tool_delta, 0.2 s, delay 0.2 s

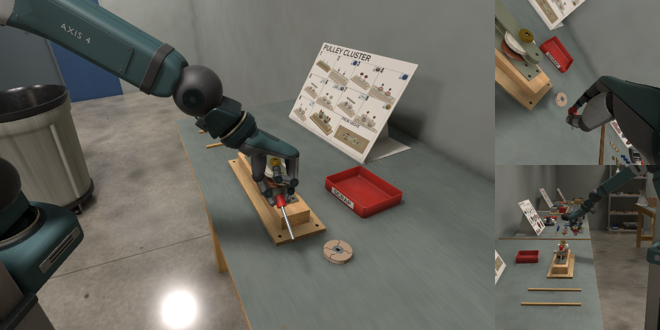R 36 351 469, 8 97 -24, 96 -1 28, 5, tips 15 33 124, 16 60 125, 7 45 62. Base. Camera 505, -3 51 86, 100 7 0

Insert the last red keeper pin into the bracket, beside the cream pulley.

R505502481503516519495t501514496i502487495m500500500 B500500500
